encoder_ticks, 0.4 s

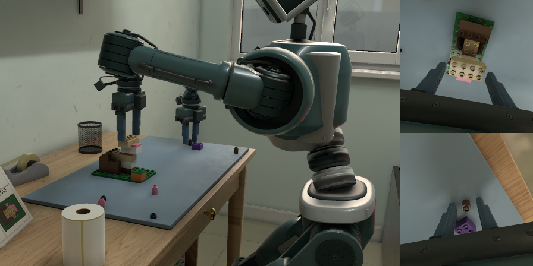R joints 87 69 -100 102 -93 78 -121, 434 -362 32, 0 0 -100, -42 -91 0, 36. L joints 103 16 -102 87 -77 83 -112, 473 28 135, 0 1 -100, -1 -100 -1, 73. Torso joints 298. Base. Camera -134 1160 449, 32 -92 -23, -94 -34 4
3040,2829,913,3211,985,2938,669,36,3216,2233,893,3037,1167,2996,773,73,298,0,0,2048

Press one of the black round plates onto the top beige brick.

3039,2829,912,3211,984,2936,669,36,3249,2344,874,3129,1177,2993,891,34,299,0,0,2048
